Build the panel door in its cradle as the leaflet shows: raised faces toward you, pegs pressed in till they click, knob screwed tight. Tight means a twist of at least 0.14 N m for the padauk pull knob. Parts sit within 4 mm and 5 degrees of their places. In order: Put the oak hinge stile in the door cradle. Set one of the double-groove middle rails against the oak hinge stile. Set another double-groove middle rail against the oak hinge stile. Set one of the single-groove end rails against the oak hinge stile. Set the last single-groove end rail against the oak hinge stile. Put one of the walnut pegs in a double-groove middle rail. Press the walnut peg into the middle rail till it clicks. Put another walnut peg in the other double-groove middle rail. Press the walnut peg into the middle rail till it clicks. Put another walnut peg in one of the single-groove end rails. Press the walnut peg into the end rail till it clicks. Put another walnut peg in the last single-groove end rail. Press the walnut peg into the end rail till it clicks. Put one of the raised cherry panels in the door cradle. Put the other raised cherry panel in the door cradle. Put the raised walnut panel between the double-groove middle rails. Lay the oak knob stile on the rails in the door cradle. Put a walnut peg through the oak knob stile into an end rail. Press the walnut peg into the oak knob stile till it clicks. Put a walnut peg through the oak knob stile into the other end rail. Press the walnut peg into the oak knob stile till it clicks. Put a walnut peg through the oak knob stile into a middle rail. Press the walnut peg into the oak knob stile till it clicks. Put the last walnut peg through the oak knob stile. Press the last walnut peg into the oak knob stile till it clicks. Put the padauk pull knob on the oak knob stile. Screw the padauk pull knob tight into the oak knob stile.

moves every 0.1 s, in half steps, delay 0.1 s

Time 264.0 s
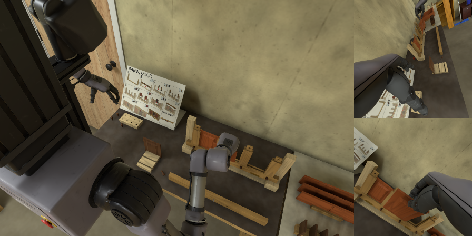C548 R562701393518594530538465586000t515540624i521555625m505554625r488542556l472540551e518707293 L422691449499600500400499493096t515512623i526395624m505394625r484394622l460398603e346687409

B507448500
B506453500
B505460500
B504469500
B503476500
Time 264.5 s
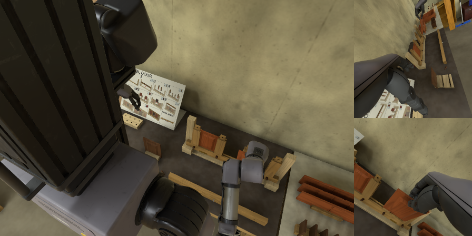C548 R588701384518594530538465586000t515540624i521555625m505554625r488542556l472540551e548707283 L449691440499600500400499493096t515512623i526395624m505394625r484394622l460398603e376687399

B502485500
hold
hold
hold
hold
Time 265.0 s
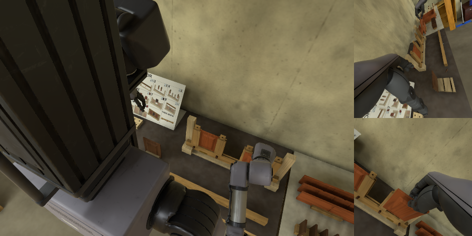C548 R591701383518594530538465586000t515540624i521555625m505554625r488542556l472540551e552707281 L452691439499600500400499493096t515512623i526395624m505394625r484394622l460398603e380687398

hold
hold
R504492504502500498500
R512480509506500496500
R523466517510500493500
R533454524515500491500
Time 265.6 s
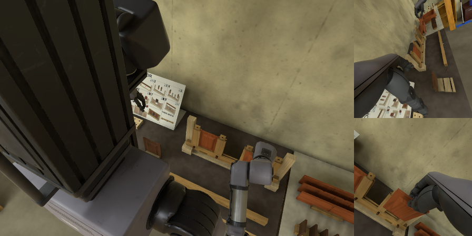C548 R593699384519593532537463585000t515540624i521555625m505554625r488542556l472540551e553706282 L452691439499600500400499493096t515512623i526395624m505394625r484394622l460398603e380687398

R538452528517500489500
R541462524513500491500
R533484518508502494500
R521500511t507534482r500501500l500501500
R510508507502500498500
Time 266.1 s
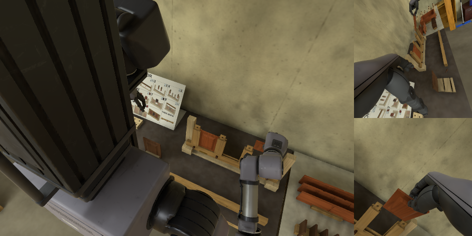C548 R603690391527587542535451580000t515540624i521555625m505554625r488542556l472540551e561702285 L453691439499600500400499493096t515512623i526395624m505394625r484394622l460398603e380687397

R504508502
R500506500
hold
hold
hold
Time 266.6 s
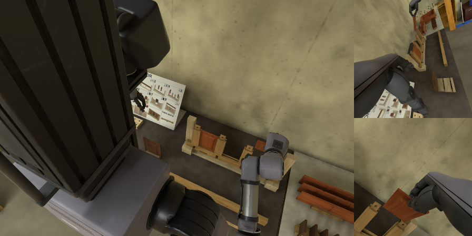C548 R604691391527586543534450580000t515540624i521555625m505554625r488543556l472540551e560703285 L452691439499600500400499493096t515512623i526395624m505394625r484394622l460398603e380687398

hold
hold
R498500500
hold
hold
R500498500
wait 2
R502500504
R504502506500498500500
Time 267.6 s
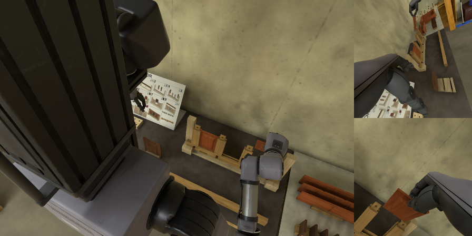C548 R604691391527586543534450580000t515540624i521555625m505554625r488543556l472540551e560703285 L452691439499600500400499493096t515512623i526395624m505394625r484394622l460398603e380687398

R504504508498496502500
R506504508
R504504508498498500500
R498506506500498500500
R498508504
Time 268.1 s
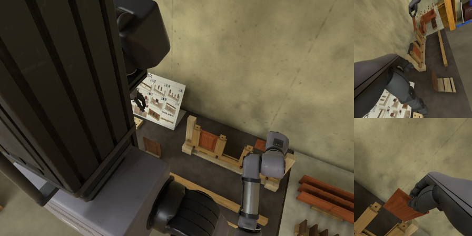C548 R605692393526587542533451581000t515540624i521555625m505554625r488543556l472540551e561703287 L452691439499600500400499493096t515512623i526395624m505394625r484394622l460398603e380687398

R500508502502498502500
R502506500502498504500
R506508498502498504500
R506510498
R506510500502498502500
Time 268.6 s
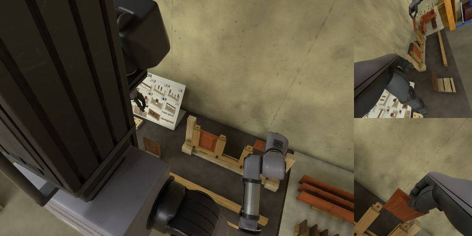C548 R605695394523587544532451581000t515540624i521555625m505554625r488543556l472540551e561702285 L452691439499600500400499493096t515512623i526395624m505394625r484394622l460398603e380687398

R504510500
R504510500
R504510502500500502500
R504510502
R502508500
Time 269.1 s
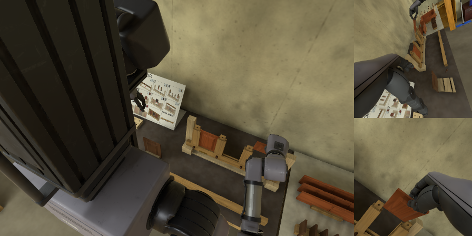C548 R606697394521587544532451581000t515540624i521555625m505554625r488543556l472540551e562702284 L452691439499600500400499493096t515512623i526395624m505394625r484394622l460398603e380687398

R498510498
R498510496
R498506494
R496504492
R495504490
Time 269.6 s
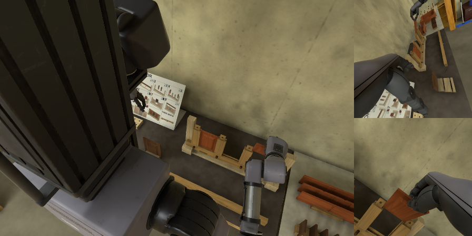C548 R606700393521587544533451581000t515540624i521555625m505554625r488543556l472540551e561702283 L452691439499600500400499493096t515512623i526395624m505394625r484394622l460398603e380687398

R495504490
R496504492
R496506492
R498506494498500502500
R502502502494500504500
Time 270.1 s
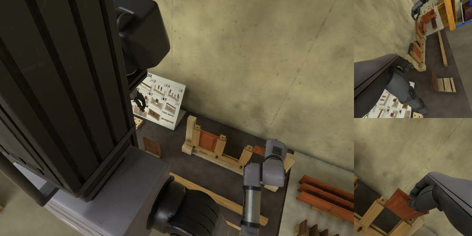C548 R604701391521587544533451581000t515540624i521555625m505554624r488543556l472540551e561701279 L452691439499600500400499493096t515512623i526395624m505394625r484394622l460398603e380687398

R505496510490500505500
R505494512490500505500
R505496510490500505500
R505496510490500503500t505534482
R505496510490500503500
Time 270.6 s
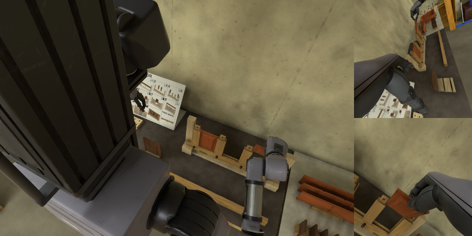C548 R605701392517591538534459584000t515540624i521555625m505554624r488543556l472540551e562702285 L452691439499600500400499493096t515512623i526395624m505394625r484394622l460398603e380687398

R505496510490500505500
R507496510490500505500
R505498512490500505500
R500500500500500500500
hold
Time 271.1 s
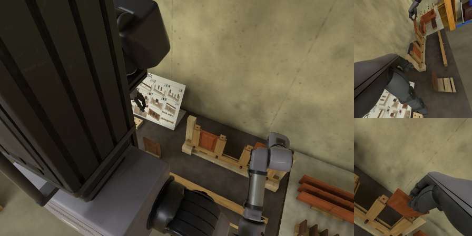C548 R607699395513595529536468588000t515540624i521555625m505554624r488543556l472540551e564702294 L452691439499600500400499493096t515512623i526395624m505394625r484394622l460398603e380687398

hold
hold
hold
hold
R500498500
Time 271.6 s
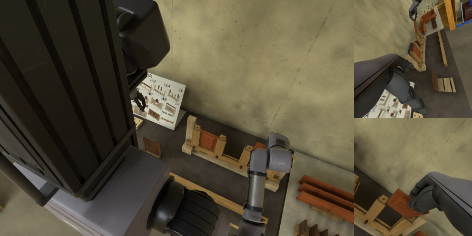C548 R607700394514594531535466587000t515540624i521555625m505554624r488543556l472540551e564702293 L452691439499600500400499493096t515512623i526395624m505394625r484394622l460398603e380687398

R500494500
R500488500
R500476500
R500468500
R500466500
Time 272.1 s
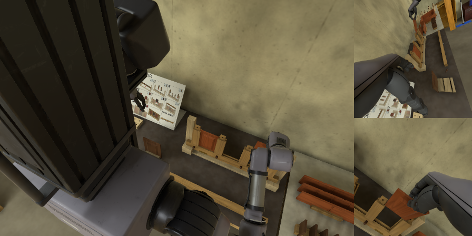C548 R606697394514594531535466587000t515540624i521555625m505554624r488543556l472540551e565701293 L452691439499600500400499493096t515512623i526395624m505394625r484394622l460398603e380687398

R500470500
R498476498502500496500
R494486496502500494500
R490498495502502494500
R490504495504502492500
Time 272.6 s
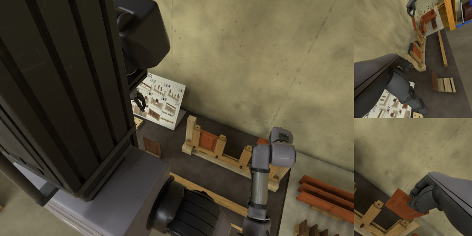C548 R606690394517593532535464587000t515540624i521555625m505554624r488543556l472540551e566700294 L452691439499600500400499493096t515512623i526395624m505394625r484394622l460398603e380687398

hold
R498502498
Rt505534482i498480491m500485492
hold
hold
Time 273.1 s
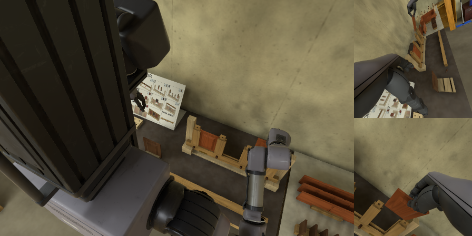C548 R605690393519592533534462586000t515540624i521555625m505554624r488543556l472540551e565701293 L452691439499600500400499493096t515512623i526395624m505394625r484394622l460398603e380687398

R500504500504498498500
R500508500506498496500
R500510500506498496500
R500510500506498496500
R498510500
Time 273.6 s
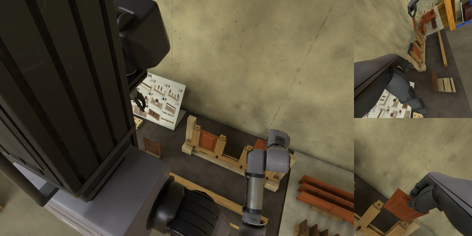C548 R605692394521591537532458585000t515540624i521555625m505554625r488543556l472540551e564701290 L452691439499600500400499493096t515512623i526395624m505394625r484394622l460398603e380687398

R496508502502500498500
R498506504502498500500
R504506500502498504500
R508506498504498504500
R506508498502498504500
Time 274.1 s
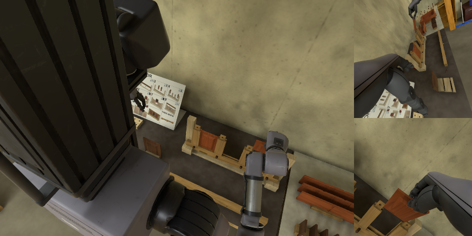C548 R605694394520590539531456584000t515540624i521555625m505554625r488543556l472540551e563702288 L452691439499600500400499493096t515512623i526395624m505394625r484394622l460398603e380687398

R504510500
R504510500502500502500
R504510500
R504510500
R502510502
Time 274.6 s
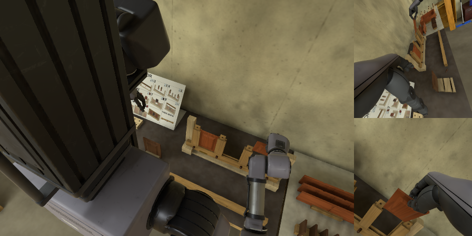C548 R606697394518590541532456584000t515540624i521555625m505554625r488543556l472540551e564700285 L452691439499600500400499493096t515512623i526395624m505394625r484394622l460398603e380687398

R502510502
R500510498500498500500
R498508496
R496506492
R496504492
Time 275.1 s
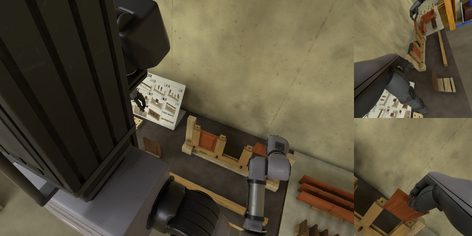C548 R606700394517590541531456584000t515540624i521555625m505554625r488543556l472540551e564701283 L452691439499600500400499493096t515512623i526395624m505394625r484394622l460398603e380687398

R497506490
R494506492
R494506492
R496504492
R498504496496500502500
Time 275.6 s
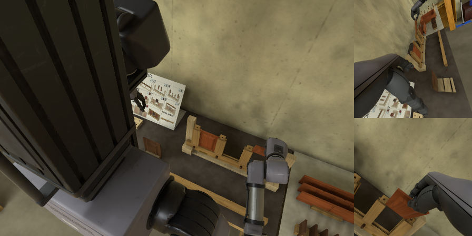C548 R605701391517589541531455584000t515540624i521555625m505554625r488543556l472540551e564700280 L452691439499600500400499493096t515512623i526395624m505394625r484394622l460398603e380687398

R502502500494500504500
R504498506492500506500
R505496510490500505500
R505498512490500503500
R503498512490500503500
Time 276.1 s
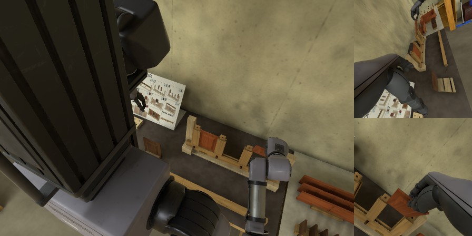C548 R605701392514592535532462587000t515539624i521555625m505553625r488543556l472540551e565700286 L452691439499600500400499493096t515512623i526395624m505394625r484394622l460398603e380687398

R503496510490500505500i498479489
R505494510490500505500
R505496510490500503500
R505496512490500503500
R507498512492500506500
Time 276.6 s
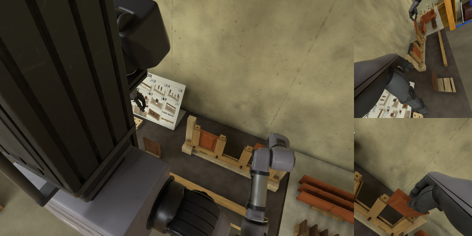C548 R606700394511596528534470589000t515539624i521554625m505553624r488543556l472540551e565700294 L452691439499600500400499493096t515512623i526395624m505394625r484394622l460398603e380687398

R505498512492500504500
R505498510490500503500
R505498510490500505500
R505498512490500505500
R505500512492500504500
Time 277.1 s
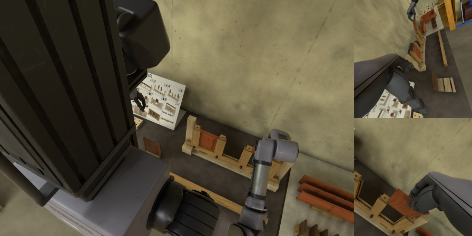C548 R608699398506598519535481592000t515539624i521554625m505553624r488543556l472540551e566699306 L452691439499600500400499493096t515512623i526395624m505394625r484394622l460398603e380687398

R505500510492500504500
R500500500500500500500
R498500496500500500500
hold
hold
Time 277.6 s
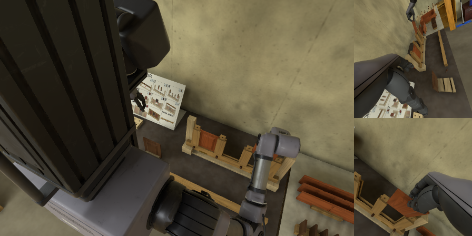C548 R608699398504599515535484592000t515539624i521554625m505553624r488543556l472540551e566699309 L452691439499600500400499493096t515512623i526395624m505394625r484394622l460398603e380687398

hold
hold
R500500500498500500500
R500492500
R500484500
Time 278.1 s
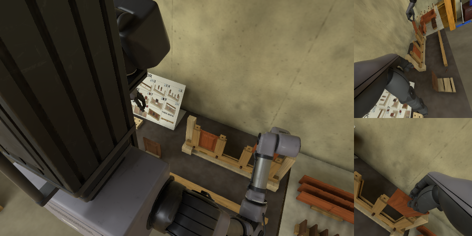C548 R608699398504599514535485593000t515539624i521554625m505553624r488543556l472540551e566699310 L452691439499600500400499493096t515512623i526395624m505394625r484394622l460398603e380687398

R502472500
R500464502
R500462502
R498464500
R496476494504502496500
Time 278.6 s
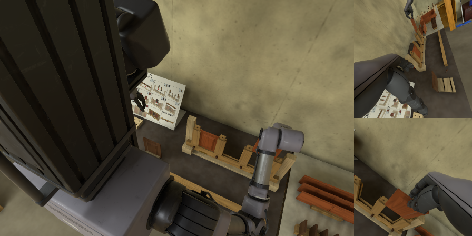C548 R608692399504599514535485592000t515539624i521554625m505554625r488543556l472540551e568696312 L452691439499600500400499493096t515512623i526395624m505394625r484394622l460398603e380687398

R491490487511502491500
R485504479517502487500
R485510477521504485500
R487510481517502487500
R489508487513502491500
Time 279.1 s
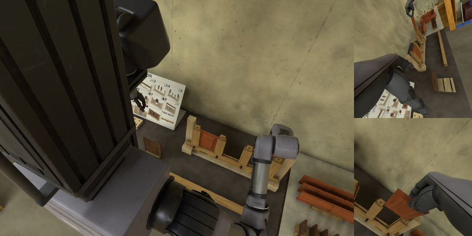C548 R606690395514596525535472589000t515539624i521554625m505554625r488543556l472540551e567699302 L452691439499600500400499493096t515512623i526395624m505394625r484394622l460398603e380687398

R494504494
R498502498502500498500
hold
R500500500
hold
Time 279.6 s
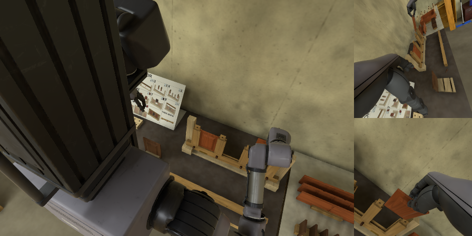C548 R605691394518594530534465587000t515539624i521554625m505554625r488543556l472540551e565701296 L452691439499600500400499493096t515512623i526395624m505394625r484394622l460398603e380687398

R500502500504500498500
R498506498508502494500
R498510498510502495500
R498512500510502495500
R498508500506502496500
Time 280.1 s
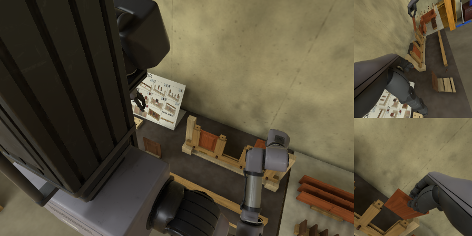C548 R605692394522591535534459585000t515539624i521554625m505554625r488543556l472540551e563702293 L452691439499600500400499493096t515512623i526395624m505394625r484394622l460398603e380687398

R494506502
R498506502502500502500
R504508500504498504500
R506508498
R506510498502498502500
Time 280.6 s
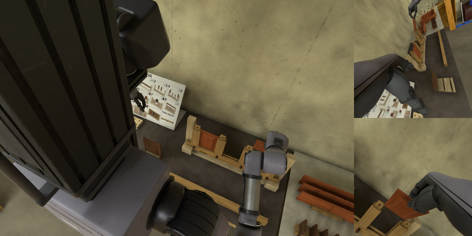C548 R605694394521590538534457583000t515539624i521554625m505554625r488543556l472540551e562703289 L453691439499600500400499493096t515512623i526395624m505394625r484394622l460398603e380687398

R506510500502498502500
R504508500
R504510502500500502500
R504512502
R504510502
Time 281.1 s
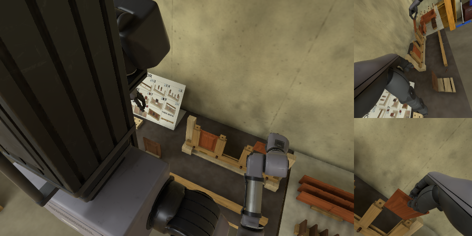C548 R606697394519590539534457583000t515539624i521554625m505554625r488543556l472540551e562702288 L452691439499600500400499493096t515512623i526395624m505394625r484394622l460398603e380687398

R502510500
R498510498
R496508494
R496506492
R496504492502498500500
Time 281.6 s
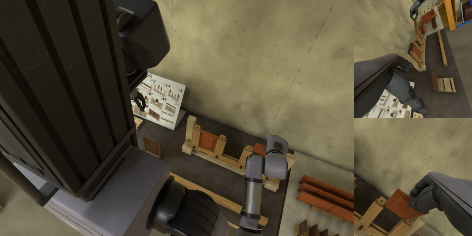C548 R606700393519590539534457583000t515539624i521554625m505554625r488543556l472540551e561703287 L452691439499600500400499493096t515512623i526395624m505394625r484394622l460398603e380687398

R496504492
R497506490
R494506492
R496504494498500502500
R498504496496500504500
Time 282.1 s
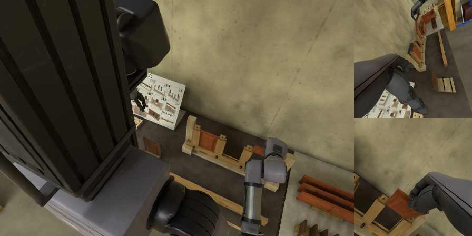C548 R604701391518590539534457583000t515539624i521554625m505554625r488543556l472540551e562702282 L452691439499600500400499493096t515512623i526395624m505394625r484394622l460398603e380687398

R502500500494500504500
R504498506492500504500
R505496510490500503500
R505496510490500503500
R505494510490500505500
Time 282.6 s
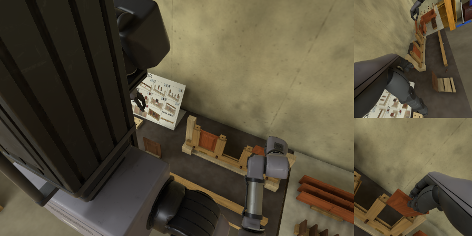C548 R605701392516593534535463586000t515539624i521554625m505554625r488543556l472540551e563702286 L452691439499600500400499493096t515512623i526395624m505394625r484394622l460398603e380687398

R505494510490500505500
R505496512490500503500
R505496512490500503500
R505496510490500503500
R505496510490502505500
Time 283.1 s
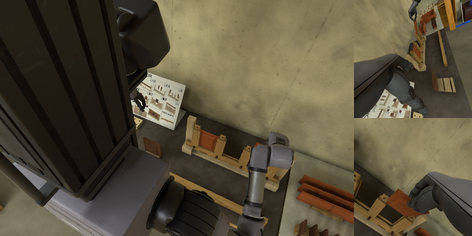C548 R607700395512596525536472589000t515539624i521554625m505554625r488543556l472540551e564702297 L452691439499600500400499493096t515512623i526395624m505394625r484394622l460398603e380687398

R505498510490502505500
R505498512492500504500
R505498510492500504500
R505498510490500503500
R505498512490500503500
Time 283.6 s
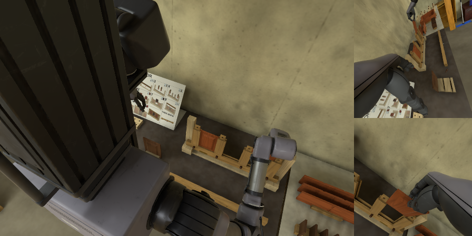C548 R608699398508598517538482591000t515539624i521554625m505554625r488543556l472540551e564701306 L452691439499600500400499493096t515512623i526395624m505394625r484394622l460398603e380687398

R505500512492500506500
R505500510492500504500
R505500510492500504500
R505500512492500504500
R505502510492500504500
